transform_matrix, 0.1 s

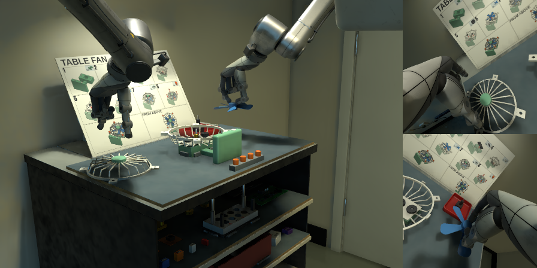R 653 -195 122, 1 0 -100, 99 13 1, 7, tips 17 34 123, 18 68 124, 7 47 71, -11 45 63. L 642 208 113, 0 0 -100, -99 -13 0, 73, tips 9 10 133, 16 -112 134, 7 -47 80, -11 -44 71. Camera -245 675 346, 75 -62 -25, -64 -77 -2
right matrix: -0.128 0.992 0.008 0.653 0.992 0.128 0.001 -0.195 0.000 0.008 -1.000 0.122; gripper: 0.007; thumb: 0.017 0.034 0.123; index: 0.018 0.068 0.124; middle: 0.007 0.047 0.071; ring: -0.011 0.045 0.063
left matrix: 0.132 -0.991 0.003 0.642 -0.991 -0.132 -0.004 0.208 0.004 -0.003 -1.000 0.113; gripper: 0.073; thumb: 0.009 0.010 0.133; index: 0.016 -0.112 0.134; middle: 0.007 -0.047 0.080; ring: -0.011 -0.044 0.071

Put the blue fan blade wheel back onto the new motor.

right matrix: -0.129 0.992 0.005 0.643 0.992 0.129 -0.002 -0.134 -0.003 0.004 -1.000 0.120; gripper: 0.000; thumb: 0.018 0.044 0.120; index: 0.020 0.058 0.119; middle: 0.007 0.048 0.068; ring: -0.011 0.046 0.061
left matrix: 0.132 -0.991 0.003 0.643 -0.991 -0.132 -0.004 0.208 0.005 -0.003 -1.000 0.113; thumb: 0.008 0.010 0.133; index: 0.017 -0.111 0.134
